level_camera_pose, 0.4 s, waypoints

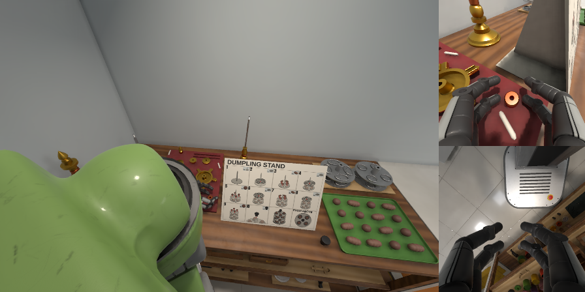R 237 852 -115, 0 100 0, -64 0 77, 29, tips 18 -23 147, 18 23 146, -18 23 146, -18 -23 147. L -40 753 468, 74 57 35, 42 0 -91, 39, tips 19 28 147, 18 -27 147, -18 -28 146, -18 27 146. Base. Head 50 42. Camera 1594, 0 67 74, 100 0 0
R559713221500600500436500577029t500500500i500500500m500500500r500500500 L490688367574557535542500409039t500500500i500500500m500500500r500500500 B500500500 E500500

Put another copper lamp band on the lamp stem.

L490688367574557534542500409030t500495500i500505500m500505500r500495500
